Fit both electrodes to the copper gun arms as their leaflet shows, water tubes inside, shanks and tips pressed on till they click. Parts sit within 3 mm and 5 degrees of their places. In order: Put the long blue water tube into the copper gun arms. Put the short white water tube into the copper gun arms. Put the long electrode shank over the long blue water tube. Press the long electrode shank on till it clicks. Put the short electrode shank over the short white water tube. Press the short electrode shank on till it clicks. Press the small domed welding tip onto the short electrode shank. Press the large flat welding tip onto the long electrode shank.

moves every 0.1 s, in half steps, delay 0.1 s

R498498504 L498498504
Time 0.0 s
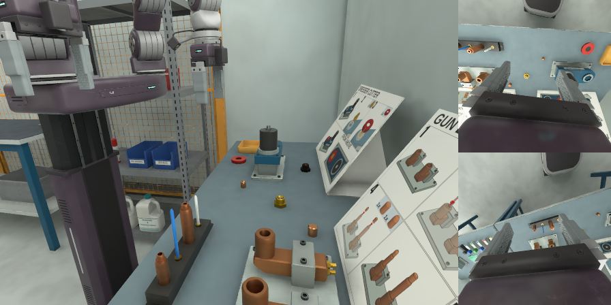C518 R429506362500600500538500593094e401401404 L487521425500600501537499593094e456417466

B505499503
B517496511
L503500500 B531493521
B542490529
B548489533
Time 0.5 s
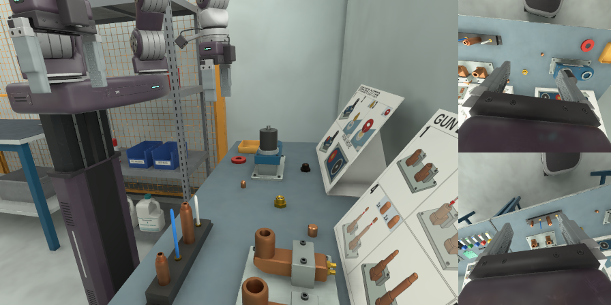C518 R440505360501600499534500594094e408401400 L495520424500600501533499594094e461417464

B546490531
B537492525
B523495516
hold
hold
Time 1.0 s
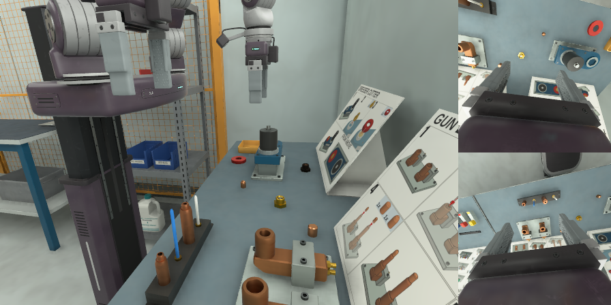C518 R469506352499600500525500597094e432400391 L517521422499600501525499597094e479416459

hold
R503500498
hold
hold
hold
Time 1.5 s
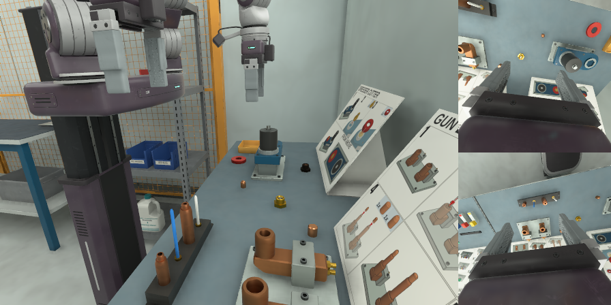C518 R467506353500600500525500597094e433401390 L516521422500600501525499597094e479417459

hold
hold
hold
R503514501500500500495 L504500517
R504532499500500500483 L510500537
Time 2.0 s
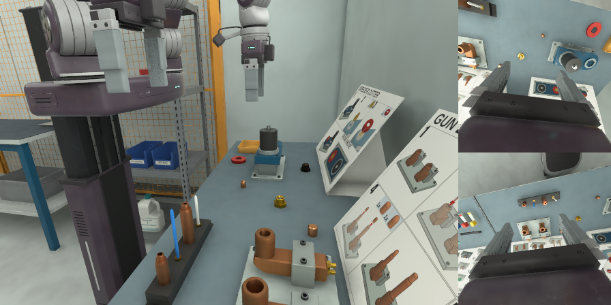C518 R467506353500600500525500597094e433401390 L516521423500600501525499597094e479417459

R506552498 L515498559
R506570498500500500485 L519498579
R506582498 L520498592
R508588497499500498486 L522498598
R509592496 L522498598
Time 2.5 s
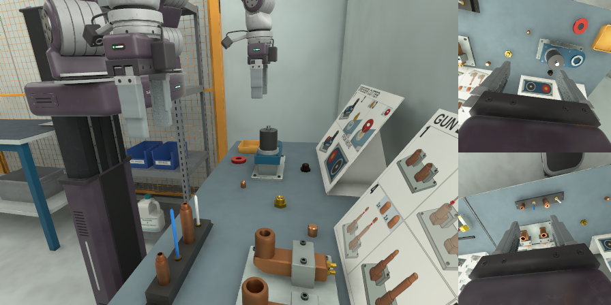C518 R469524352500600501525500597050e442407380 L521521441499600500525500597094e481413468

R509592496497500499489 L523498600
R508584497 L523500600501500497500
R505574497499500498495 L523498600
R503556498 L520498595
R502536499 L517498584
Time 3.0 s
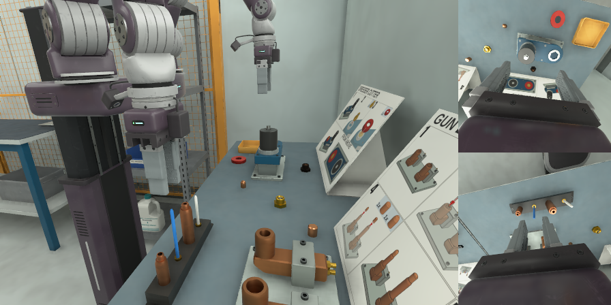C518 R472547350499600501525499597032e456422367 L527521467500600499525501597094e483411481

R500516500 L512498566
L508498545
L504500524
R498498501
hold
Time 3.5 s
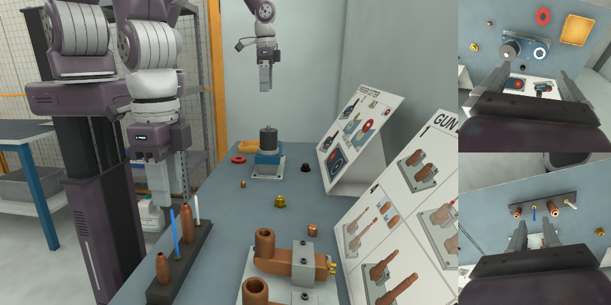C518 R472551350500600500525500597032e458426364 L530521479500600500525500597094e484411488

hold
hold
hold
R497496502 L497496502
hold
hold
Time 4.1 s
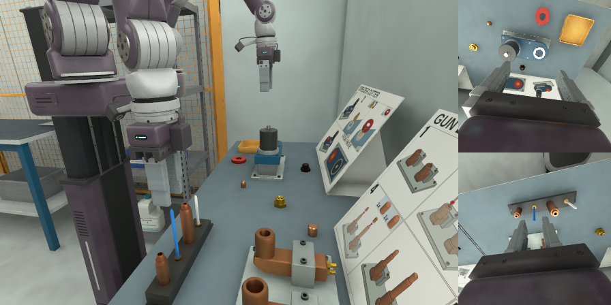C518 R472550350500600500525500597032e458426364 L530520479500600500525500597094e484410488

hold
R500514500
R500530500
R500544500
R502548499
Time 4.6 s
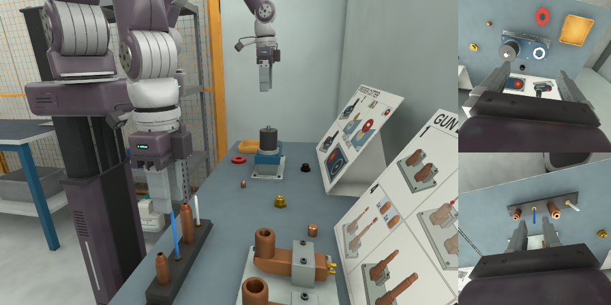C518 R472555350500600500525500597032e460429363 L530520479500600500525500597094e484410488

R500544500
R500532500
R500516500
hold
hold
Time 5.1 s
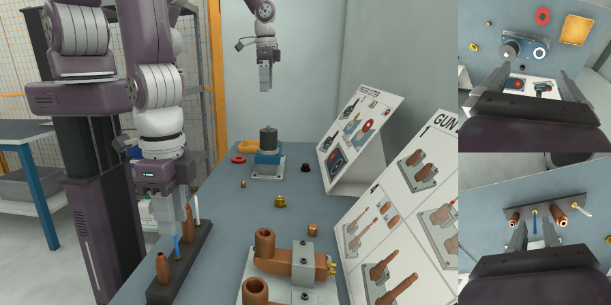C518 R473564349500600500525500597032e464438359 L530520479500600500525500597094e484410488

R498498501500500500468
hold
hold
hold
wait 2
R498482504
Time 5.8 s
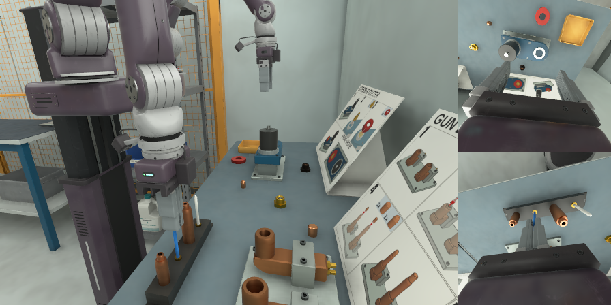C518 R473564349500600500525500597005e464438359 L530520479500600500525500597094e484410488

R498464501
R504442495
R513430487
R535438470
R555456449
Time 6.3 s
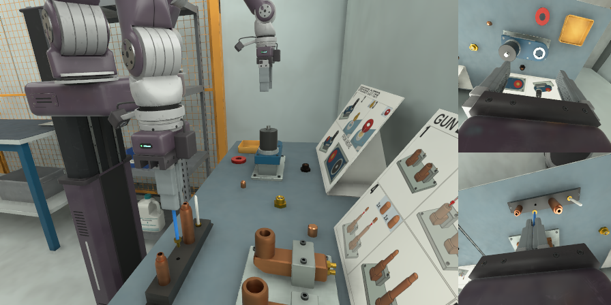C518 R475551347500600500525500597005e460429363 L530520479500600500525500597094e484410488

R566468437
R570474432
R570476435
R566476437
R562478442
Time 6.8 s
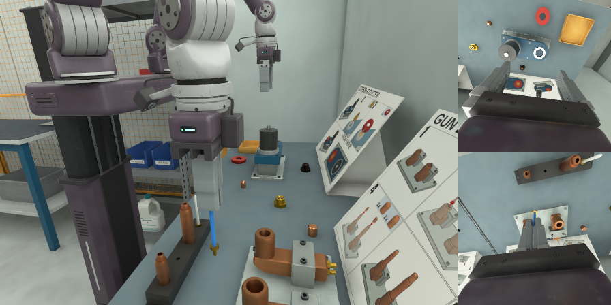C518 R493544330499600501525499597005e463430360 L530520479500600500525500597094e484410488

R556480446
R543484460
R528488474
R514494488
R503496498
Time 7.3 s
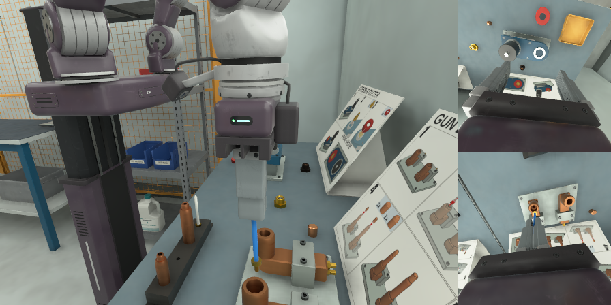C518 R505540319500600500525500597005e468437356 L530520479500600500525500597094e484410488

hold
hold
hold
R497512502501500502500
R496526501501500504500
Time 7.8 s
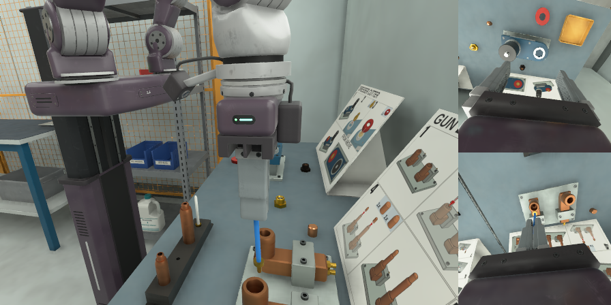C518 R505540319500600500525500597005e468437356 L530520479500600500525500597094e484410488

R496536501501500504500
R496540501501500504500
R497534502
R497522502
R497514502
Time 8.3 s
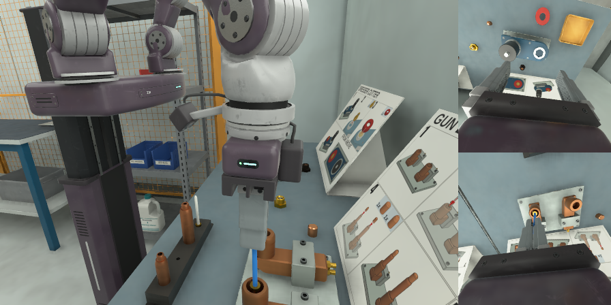C518 R505550318496600501525500597005e471444354 L530520479500600500525500597094e484410488

R498514501
R499516503
R499516503
R498510501
hold
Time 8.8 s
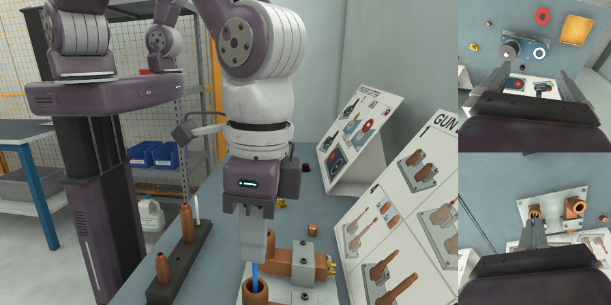C518 R505554318496600501525500597005e472447353 L530520479500600500525500597094e484410488

hold
hold
R498502501500500500527
hold
hold
hold
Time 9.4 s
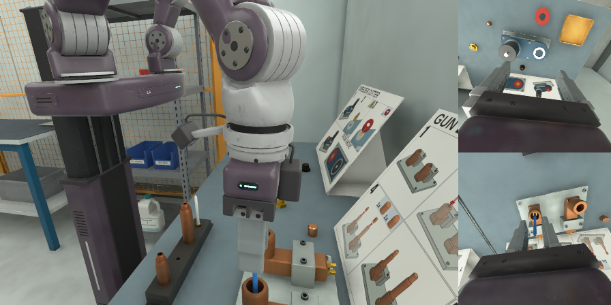C518 R505555318496600501525500597032e472448353 L530520479500600500525500597094e484410488

R498492504
R498478504
R496460505
R490442521
R482434541
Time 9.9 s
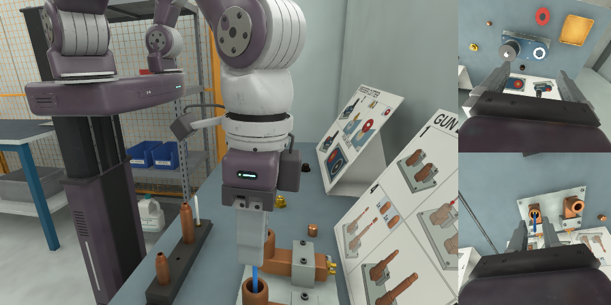C518 R504550319496600501525500597032e471445354 L530520479500600500525500597094e484410488

R468460567
R456494589501500497500
R454512600
R454518600500500500500
R454520597
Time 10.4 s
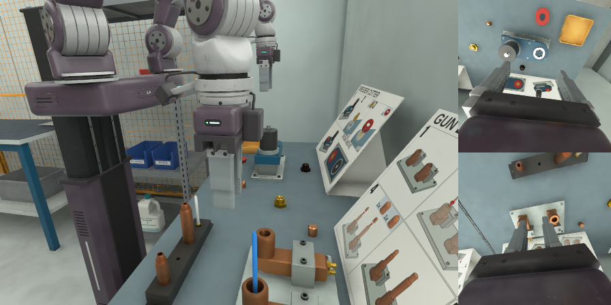C518 R496544337498600500526500597032e466430364 L530520479500600500525500597094e484410488

R454520597500500500500
R452520599501500497500
R452520599
R455522592
R460526581
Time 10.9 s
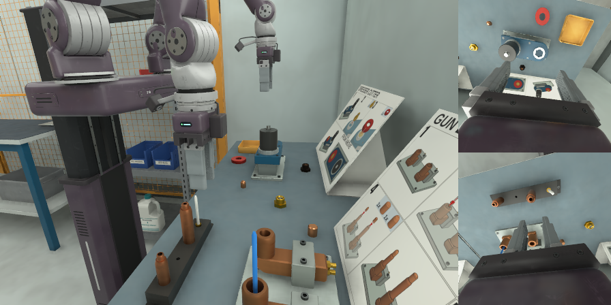C518 R484550363499600499526501597032e466426375 L530520479500600500525500597094e484410488

R473532554
R488532525502500499500
R496522508
hold
hold
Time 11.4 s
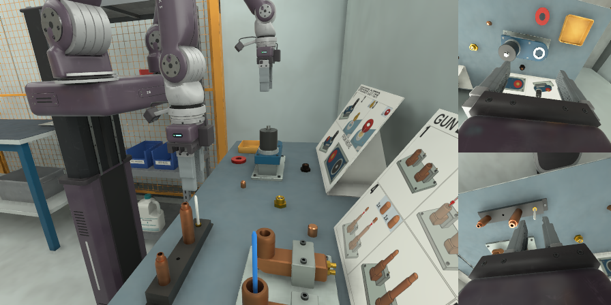C518 R479557375500600500525500597032e471431379 L530520479500600500525500597094e484410488

hold
R498514501
R498532501e523532487
R498546501e535544484 Le504500499
R500550500e533550485
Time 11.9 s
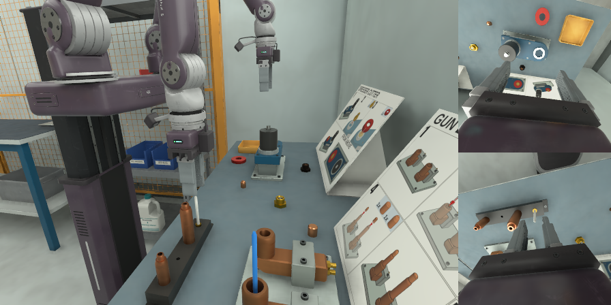C518 R479561375499600500525500597032e473434378 L530520479500600500525500597094e484410488

R498546501e525546491
R498534501499500498500
R498516501
R498504501 L497498502
hold
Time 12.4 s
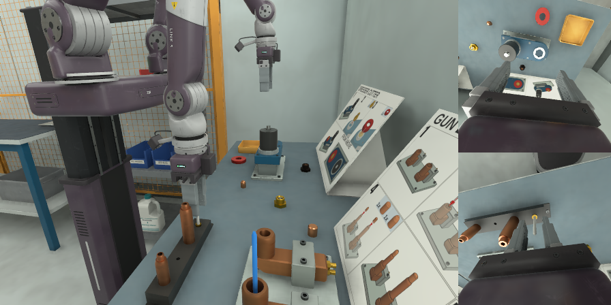C518 R479571375500600500525500597032e479444375 L530520479500600500525500597094e484410488

R498498501500500500468
hold
hold
hold
hold
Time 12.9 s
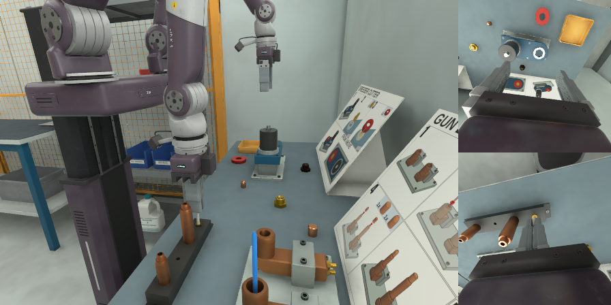C518 R479571375500600500525500597005e479444375 L530520479500600500525500597094e484410488

hold
R498484501
R500466500
R504442495
R511430488
R532438469
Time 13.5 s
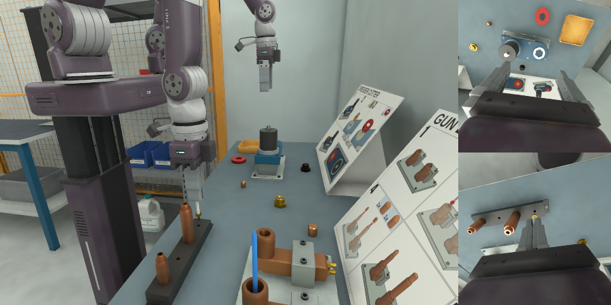C518 R480562374500600500525500597005e476437377 L530520479500600500525500597094e484410488

R553456450
R567468439
R570474435
R568476436
R566474437
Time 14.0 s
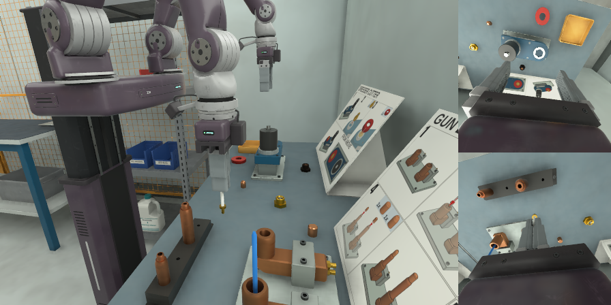C518 R496552360499600501525500597005e472430374 L530521479500600500525500597094e484411488

R562476442
R557478448499498498500
R544484461
R528488474
R512494490
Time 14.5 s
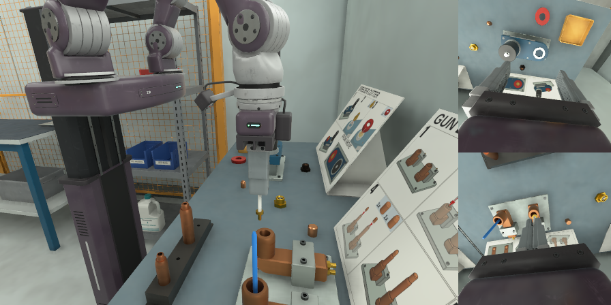C518 R510547346499600501525500597005e475434369 L530520479500600500525500597094e484410488

R502496499
hold
hold
R498514501
R500528500
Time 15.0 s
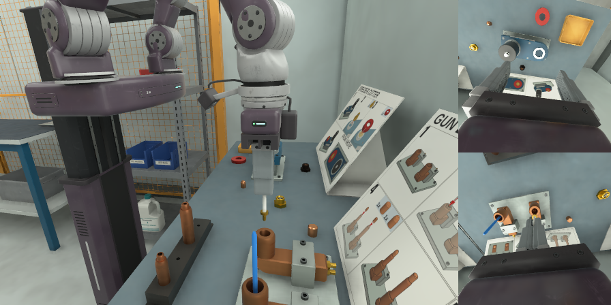C518 R511547345500600500525500597005e475434369 L530520479500600500525500597094e484410488

R500538500
R498540501
R498532501
R497522502
R497516502
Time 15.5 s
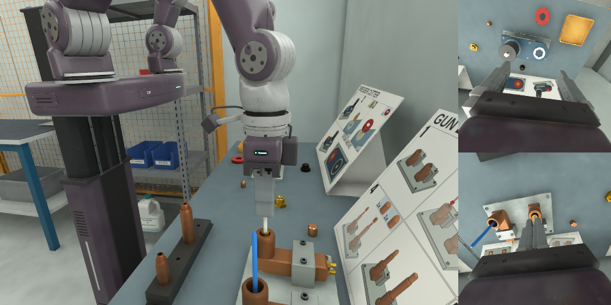C518 R512557345500600500525500597005e478441367 L530520479500600500525500597094e484410488

R498516501
R498516501
R498518501
hold
R498502501
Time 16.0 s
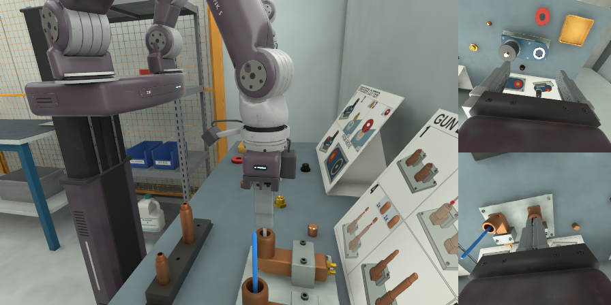C518 R511562345500600500525500597005e480445366 L530520479500600500525500597094e484410488

hold
hold
R498500501500500500527
hold
hold
hold
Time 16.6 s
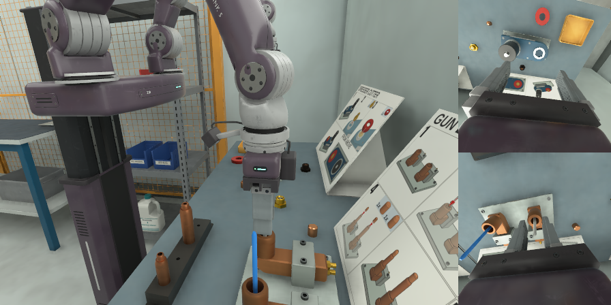C518 R511562345500600500525500597032e480446366 L530521479500600500525500597094e484410488

R498488501
R498474501
R488460508
R468450517
R446460526500500500504
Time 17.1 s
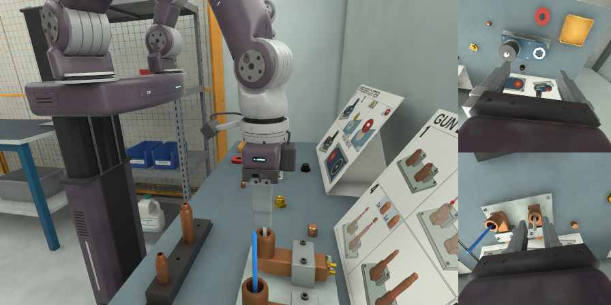C518 R511557345500600500525500597032e478442367 L530520479500600500525500597094e484410488

R425488535
R413508543501500502503
R409514543
R412514541
R418512540500500500500e488490496 Le502502499
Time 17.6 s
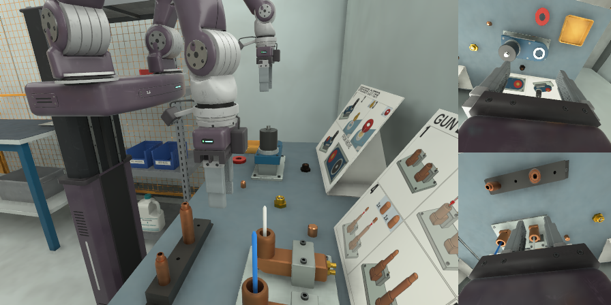C518 R492554355500600500525500597039e470432369 L530520479500600500525500597094e484410488

R431508534500500500503
R450506526
R471504514
R487502506
hold
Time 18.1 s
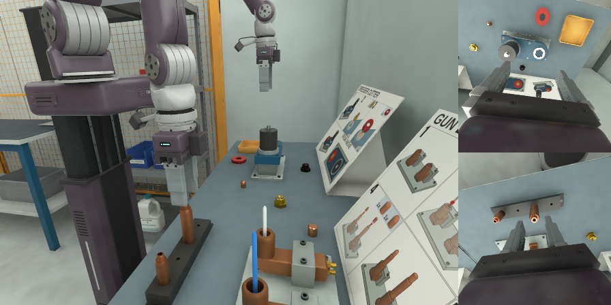C518 R476557362500600500525500597042e468431369 L530520479500600500525500597094e484411488

hold
R498498501
hold
hold
R498514501
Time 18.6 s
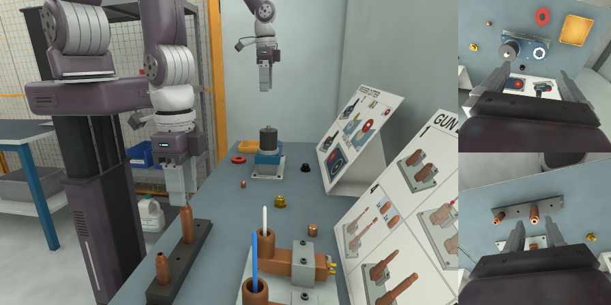C518 R476557362500600500524500597042e467431369 L530520479500600500525500597094e484411488

R498530501e526528481 Le500502500
R498544501e536540474 Le500504500
R498550501e529548478
R497544499e519546485 Le502500499
R497532499e512534490
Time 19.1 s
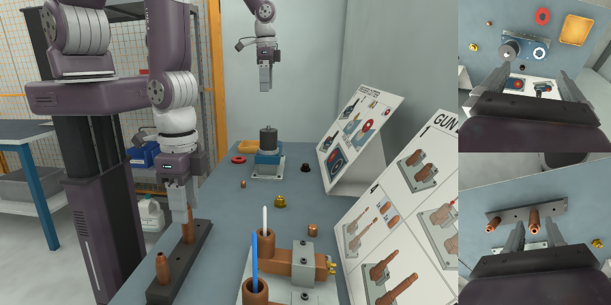C518 R476568362500600501524500597042e473439365 L530521479500600500525500597094e484411488

R497516502e508518494
hold
hold
R498498501500500500460
R500498500500500500460
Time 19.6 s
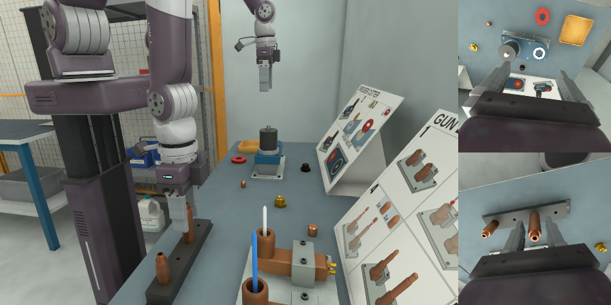C518 R476571362500600500524500597040e475444363 L530520479500600500525500597094e484411488

R500498500500500500475
hold
hold
hold
R498482501
R500460500
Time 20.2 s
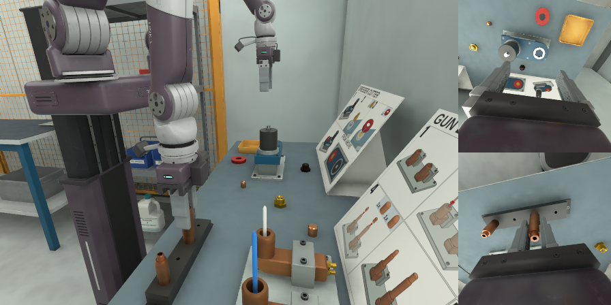C518 R476571362500600500525500597024e475444363 L530520479500600500525500597094e484411488

R503434493
R508416483
R523418463
R539432443
R549440429
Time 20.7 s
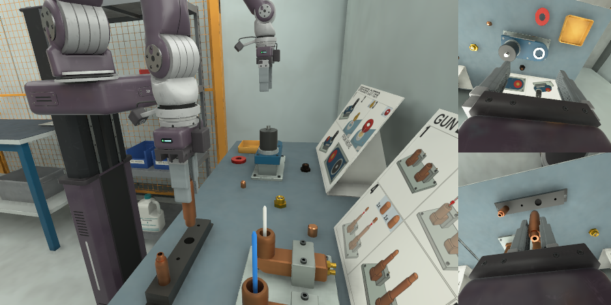C518 R480553356500600500524500597024e468429367 L529520479500600500525500597094e484411488

R550442424
R549442425
R548444428
R548442428
R548442428
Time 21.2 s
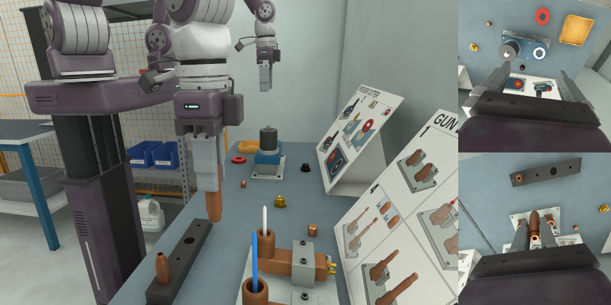C518 R493538336499600501524499597024e464424364 L530520479500600500525500597094e484411488

R547446430
R543452438
R531462453
R519472471
R508484487
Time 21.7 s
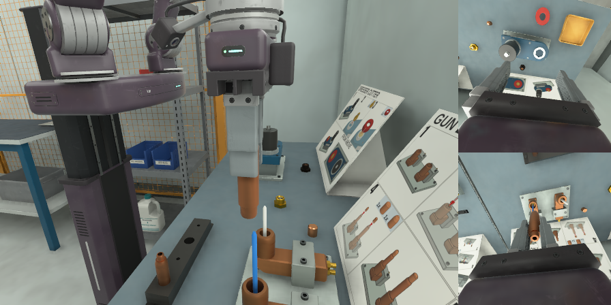C518 R504526320499600501525500597024e464427360 L530520479500600500525500597094e484411488

hold
hold
hold
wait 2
R497510502
R497524502
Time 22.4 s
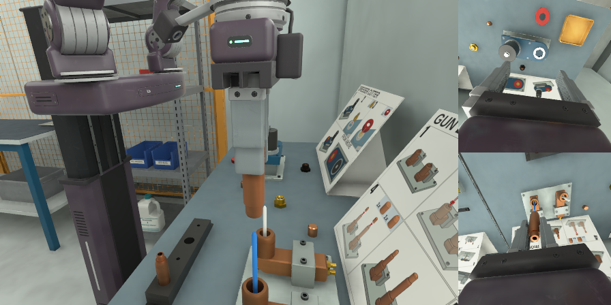C518 R505525318500600500525500597024e465427359 L530520479500600500525500597094e484411488

R497526502
R498522501
R497518502
R498516504
R498520504
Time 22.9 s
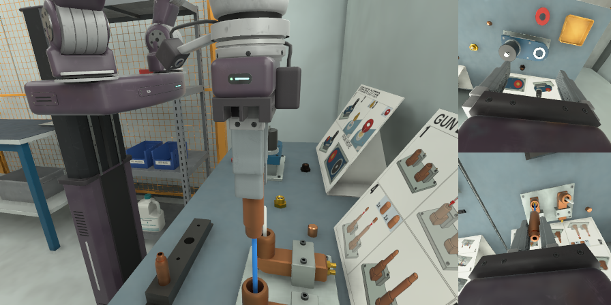C518 R504532318500600500525500597024e466431357 L530520479500600500525500597094e484411488

R499526503
R498542501
R497556502
R497556502
R499546503
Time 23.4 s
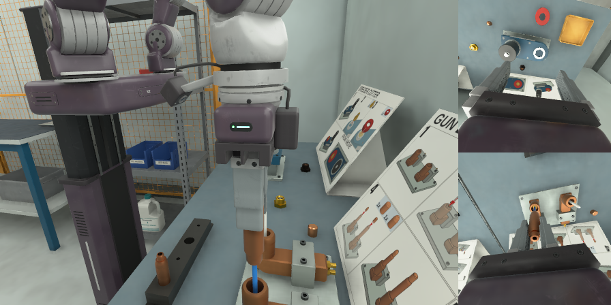C518 R504543318499600500525500597024e469438354 L530520479500600500525500597094e484411488

R498534504
R498526504
R497522502
R497520502500500500510
R499512503500500500507
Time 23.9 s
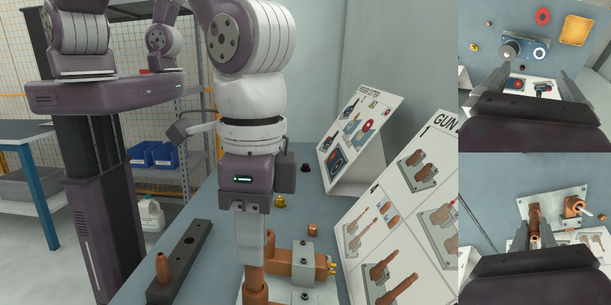C518 R504554318500600500525500597024e471445352 L530520479500600500525500597094e484411488

hold
hold
R497494502
R497480502
R498462501
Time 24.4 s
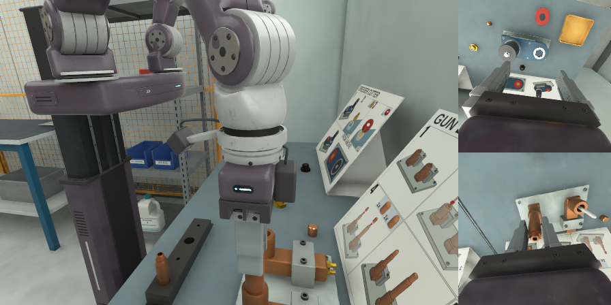C518 R504555318500600500525500597031e472446352 L530520479500600500525500597094e484411488

R501454502
R499458503
R499474503
R498490501
hold
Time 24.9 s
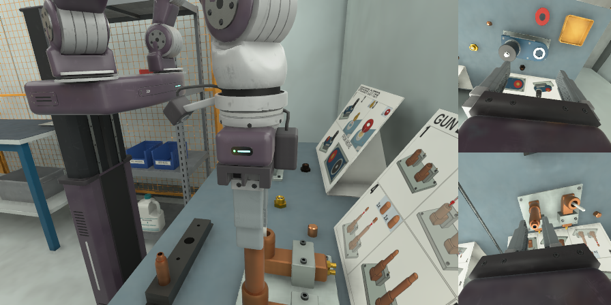C518 R504546318500600500525500597031e470440354 L530520479500600500525500597094e484411488

R498500501500500500469
hold
hold
hold
hold
R498506504
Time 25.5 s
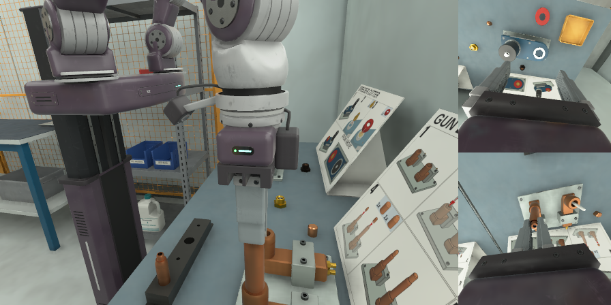C518 R505546318500600500525500597015e470440354 L530520479500600500525500597094e484411488

R497514502
R497520502
R497526502
R497524502
hold
